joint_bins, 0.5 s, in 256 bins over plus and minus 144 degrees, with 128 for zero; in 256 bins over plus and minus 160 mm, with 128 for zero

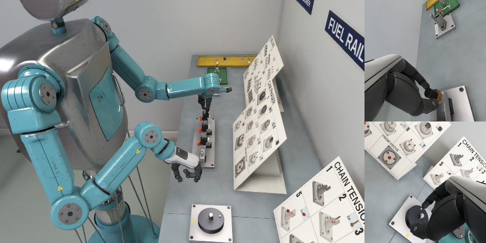R joints 12 25 -30 127 6 -91 38, 400 -171 1022, 0 0 -100, 100 0 0, 22, tips 15 21 124, 15 73 125, 6 43 74. L joints 29 2 0 74 -34 -114 104, 441 356 947, 0 0 -100, 42 -91 0, 13, tips 15 -27 125, 15 -66 125, 7 -43 74. Torso joints 472. Base. Camera 476 -793 1704, -11 80 -58, 99 9 -6

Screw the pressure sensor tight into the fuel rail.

128 128 128 128 128 128 128 58 128 128 128 128 128 128 128 128 128 128 128 128 128 128 128 128 16 128 123 128 128 130 129 128 128 128 128 128 128 128
